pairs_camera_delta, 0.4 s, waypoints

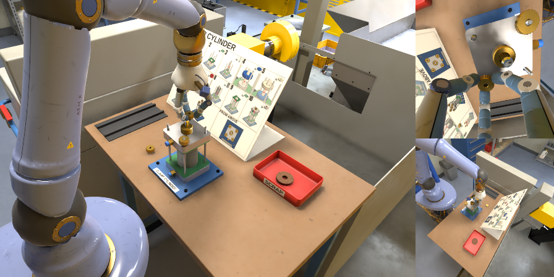R -48 -69 831, -3 77 63, -100 -7 4, 21, tips 0 -17 146, 18 10 146, -16 9 146. Base. Camera 646, 3 -77 -64

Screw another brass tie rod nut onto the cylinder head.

position x=+0 y=+4 z=+3 rotation rx=-0.1 ry=+0.1 rz=+0.0 grip=-15 thumb thumb_x=+0 thumb_y=+4 thumb_z=-1 index index_x=-10 index_y=-4 index_z=-4 middle middle_x=+9 middle_y=-4 middle_z=-4
